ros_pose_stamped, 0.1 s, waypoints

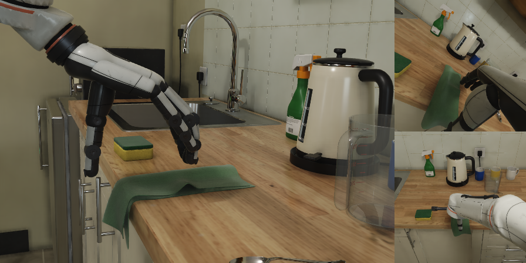R 597 203 971, 13 -3 -99, 98 -13 13, 133, tips 21 -11 177, 30 144 178, 6 143 178, -18 144 173, -39 143 148. Camera 438 -448 1156, 36 91 -21, 93 -36 3
pose: {position: {x: 0.5969, y: 0.2029, z: 0.9712}, orientation: {x: 0.751, y: 0.657, z: 0.041, w: 0.053}}
gripper: {position: 0.1331}
thumb: {thumb_x: 0.0211, thumb_y: -0.0108, thumb_z: 0.1765}
index: {index_x: 0.0298, index_y: 0.1438, index_z: 0.1780}
middle: {middle_x: 0.0059, middle_y: 0.1434, middle_z: 0.1780}
ring: {ring_x: -0.0179, ring_y: 0.1439, ring_z: 0.1729}
little: {little_x: -0.0395, little_y: 0.1430, little_z: 0.1480}

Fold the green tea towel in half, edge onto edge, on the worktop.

pose: {position: {x: 0.6596, y: 0.2157, z: 0.9611}, orientation: {x: 0.746, y: 0.665, z: 0.026, w: 0.033}}
gripper: {position: 0.1329}
thumb: {thumb_x: 0.0214, thumb_y: -0.0112, thumb_z: 0.1760}
index: {index_x: 0.0302, index_y: 0.1435, index_z: 0.1785}
middle: {middle_x: 0.0060, middle_y: 0.1434, middle_z: 0.1780}
ring: {ring_x: -0.0182, ring_y: 0.1431, ring_z: 0.1734}
little: {little_x: -0.0393, little_y: 0.1433, little_z: 0.1484}
